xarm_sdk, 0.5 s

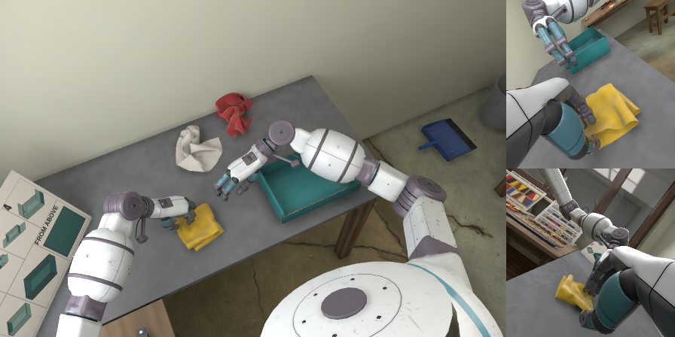R 696 -79 843, -2 47 -88, -3 88 47, 42, tips 21 26 153, 30 89 155, 6 89 154. L 724 103 772, 0 -4 -100, -1 100 -4, 24, tips 22 -36 153, 30 -80 155, 6 -81 155. Base. Camera 112 144 2007, 46 -24 -85, -51 -86 -4
right.set_servo_cartesian([695.9, -78.9, 842.5, 152.2, 0.0, -177.8])
right.set_gripper_position(302)
right.move_thumb(20.9, 26.5, 153.1)
right.move_index(29.7, 89.0, 154.5)
right.move_middle(6.0, 89.2, 154.3)
left.set_servo_cartesian([724.2, 102.8, 772.5, -178.0, -0.2, -179.4])
left.set_gripper_position(168)
left.move_thumb(21.5, -36.3, 153.4)
left.move_index(29.7, -79.9, 154.7)
left.move_middle(5.7, -80.6, 154.6)
base.move(0.0, 0.0, 0.0)

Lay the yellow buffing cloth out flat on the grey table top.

right.set_servo_cartesian([695.9, -78.9, 842.6, 152.2, 0.0, -177.8])
right.move_thumb(21.0, 26.2, 153.2)
right.move_index(29.7, 88.7, 154.4)
right.move_middle(6.0, 89.0, 154.2)
left.set_servo_cartesian([722.6, 155.3, 810.0, -179.3, 0.1, -169.0])
left.set_gripper_position(317)
left.move_thumb(21.4, -25.4, 153.3)
left.move_index(29.7, -90.0, 154.8)
left.move_middle(5.6, -90.4, 154.6)
base.move(-0.1, -0.1, 0.0)
